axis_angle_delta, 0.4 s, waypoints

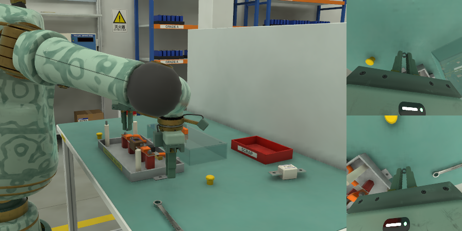R 405 -258 44, 0 0 -100, -26 -97 0, 12. L 465 244 42, 0 0 -100, 70 -71 0, 12. Base. Camera 23 -1006 392, 45 86 -22, 89 -46 0

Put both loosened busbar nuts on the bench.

right position: 0.0 0.0 -2.8; rotation: -0.12 -0.33 0.93 0.8; gripper: 0.0
left position: -0.2 0.1 -2.6; rotation: -0.28 -0.90 0.34 0.2; gripper: 0.0
base: 0.0 0.0 0.0
